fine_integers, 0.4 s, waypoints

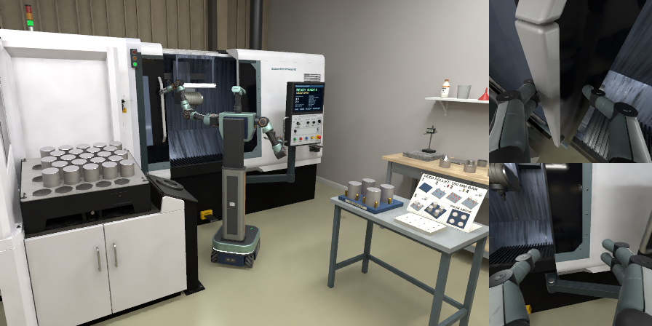R 567 -204 319, 82 57 0, 57 -82 1, 95, tips 0 -57 145, 12 55 147, -12 55 147. L 248 857 772, 22 88 -43, 97 -24 0, 51, tips 0 27 146, 12 -39 148, -12 -44 149. Base. Camera -2891 -741 926, 94 22 -25, 23 -97 2
56667,-20404,31943,-18752,-6020,-18820,9489,0,-5652,14531,1151,5547,14671,-1152,5547,14651,24776,85693,77228,-17393,-13669,-11052,5126,0,2723,14594,1152,-3865,14808,-1151,-4361,14893,0,0,0

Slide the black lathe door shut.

56586,-20604,31967,-18749,-5951,-18763,9427,0,-5658,14527,1151,5580,14667,-1151,5511,14669,33202,77303,77199,-17244,-13655,-11072,1754,0,2609,14513,1152,-1085,14289,-1152,-331,13757,-8,23,5
